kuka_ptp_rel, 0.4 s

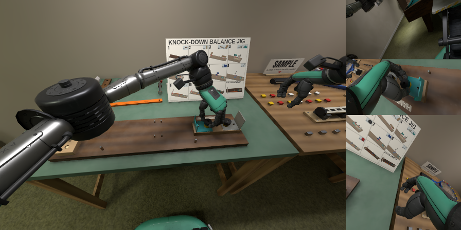R joints 90 97 -76 111 -105 63 -150, 474 -469 145, 0 0 -100, 98 -21 0, 46, tips 15 16 124, 24 78 126, 7 77 125, -10 40 66, -21 39 59. L joints 92 -9 -85 49 118 -84 -81, 448 -175 75, 0 0 -100, 73 68 0, 24, tips 15 -26 124, 24 -64 126, 6 -66 125, -10 -43 56, -22 -42 51. Torso joints 231. Base. Head -5 38. Camera 146 -8 433, 69 -7 -72, -9 -100 1

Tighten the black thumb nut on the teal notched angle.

R: GRIP(46.5)
L: GRIP(35.0)
L: SET_thumb({thumb_x 0.3, thumb_y 9.4, thumb_z 0.2})
L: SET_index({index_x -0.4, index_y -9.9, index_z 0.0})
L: SET_middle({middle_x 0.0, middle_y -8.8, middle_z 0.0})
L: SET_ring({ring_x 0.1, ring_y 1.1, ring_z 1.1})
L: SET_little({little_x -0.2, little_y 1.0, little_z 1.1})
